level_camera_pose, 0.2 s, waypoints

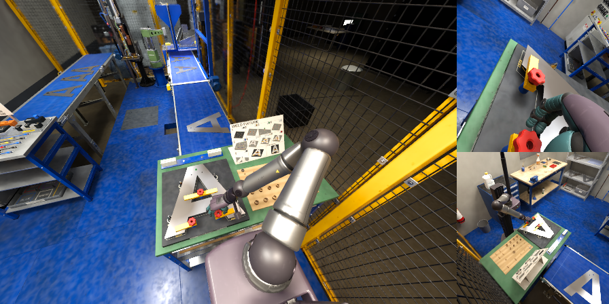R -52 802 322, 0 100 0, -100 0 -8, 48, tips 15 15 124, 24 78 125, 6 78 125, -10 41 63, -21 39 57. Base. Camera 896, 0 72 69, 100 0 0
R487701330500600500400500492048t500500500i500500500m500500500r500500500l500500500 B500500500

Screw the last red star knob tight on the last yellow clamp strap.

R487701330500600500407500463047m501501500r500500502l500500502
